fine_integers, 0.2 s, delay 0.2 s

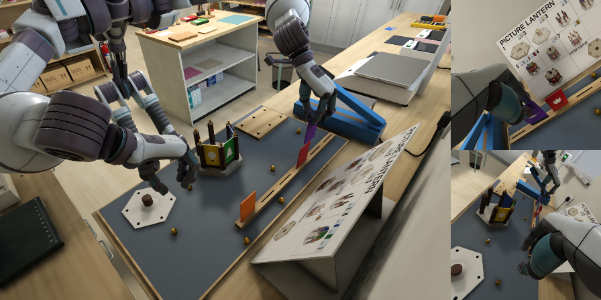R 792 -284 194, 0 0 -100, 16 99 0, 26, tips 21 34 154, 30 81 155, 6 81 154. L 879 189 164, 8 0 -100, -99 7 -8, 0, tips 22 -46 153, 31 -63 154, 6 -64 154. Base. Camera 1161 -437 610, -57 49 -66, 70 71 -7
79197,-28429,19373,-2535,-31305,35,2633,2105,3447,15362,3004,8131,15494,605,8109,15428,87947,18921,16385,-21011,22531,-918,0,2186,-4581,15278,3069,-6348,15430,612,-6363,15437,0,0,0

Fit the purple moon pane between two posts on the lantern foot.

79292,-28430,19596,-2542,-31335,29,2612,2102,3458,15362,3007,8125,15496,608,8082,15423,82939,15153,20763,-18797,24525,-1050,0,2350,-6410,14609,2940,-5124,14919,662,-5556,15038,-2,-6,-1
